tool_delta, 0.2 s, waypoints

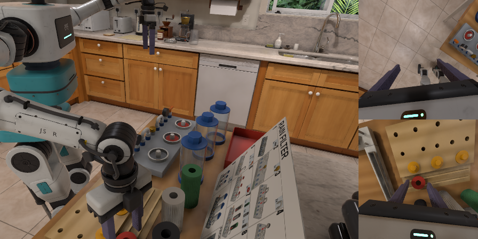R -100 494 342, -1 100 0, 64 0 77, 61. L -145 241 1205, 0 100 0, 35 0 -94, 128. Base. Camera 536, 3 47 88, 100 -5 0

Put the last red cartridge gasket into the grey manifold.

R500500515 L500500500 B500500500
